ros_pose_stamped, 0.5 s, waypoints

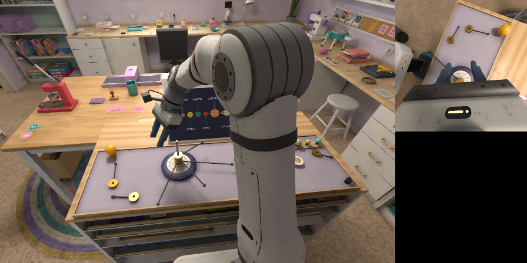R 488 229 195, -22 44 -87, 89 45 0, 47. Base. Camera 7 141 658, 73 -8 -67, -11 -99 0
pose: {position: {x: 0.4881, y: 0.2288, z: 0.1952}, orientation: {x: -0.508, y: -0.823, z: -0.134, w: 0.218}}
gripper: {position: 0.0467}
base: {forward: 0.0000, left: 0.0000, turn_left: 0.000}

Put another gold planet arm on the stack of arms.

pose: {position: {x: 0.4571, y: 0.3591, z: 0.1338}, orientation: {x: -0.240, y: -0.935, z: -0.065, w: 0.253}}
